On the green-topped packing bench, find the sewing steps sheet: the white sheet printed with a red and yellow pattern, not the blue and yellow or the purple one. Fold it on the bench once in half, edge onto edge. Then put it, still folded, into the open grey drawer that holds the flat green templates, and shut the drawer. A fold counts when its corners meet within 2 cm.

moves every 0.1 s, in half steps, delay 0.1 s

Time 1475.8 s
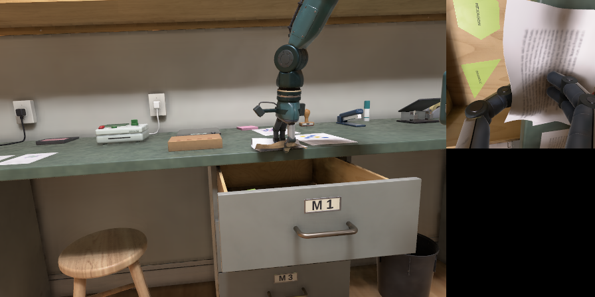C510 R535536433496599510481489598027t500495621i510536623m490537623e566440399

R501500499479500496500
R504504499486500497500
R503506497490500499500
R504506496
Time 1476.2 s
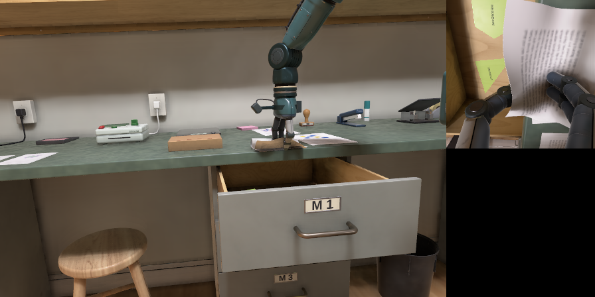C510 R535535434498600498481501598027t500495621i510535623m490536623e567443401

hold
hold
R504508496499500499500
R504508499
R504506501494502497500
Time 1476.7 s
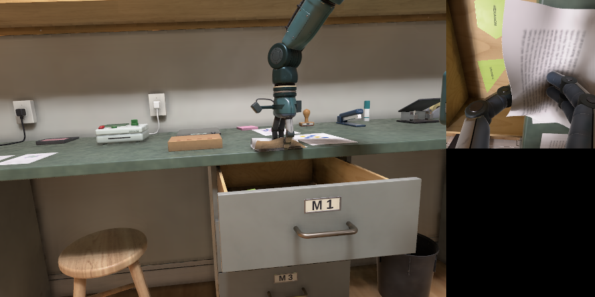C510 R535535433498600497481503598027t500495621i510535623m490536623e567443402

R501504507492504497500
R501504513492504500500
R501506518494506500500
R501506521496508499500
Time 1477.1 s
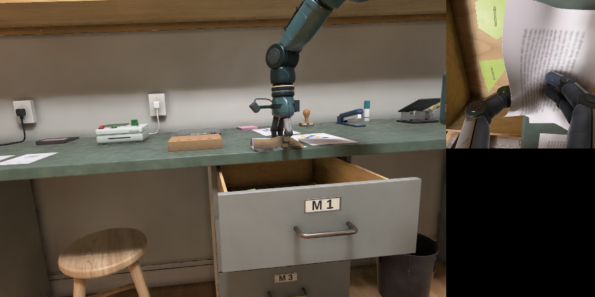C510 R535534436498600493483507598024t500495621i510534623m490533623e567447404

R500506520496508499500
R500506520499508499500
R501506518499506499500
R503506514499506499500
